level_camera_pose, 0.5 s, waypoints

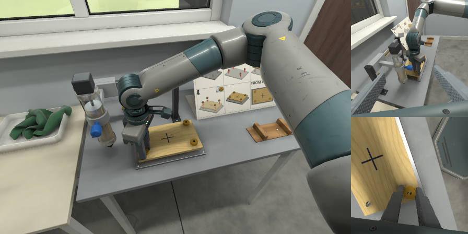R -108 516 358, 0 100 0, -24 0 -97, 28. L -383 183 181, 71 44 55, 62 0 -79, 110. Base. Head -14 44. Camera 573, 0 70 72, 100 0 0
R473629339500600500476500403028 L404546295571544555562500421110 B500500500 E500500

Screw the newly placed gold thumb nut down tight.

R473629339500600500440500420000
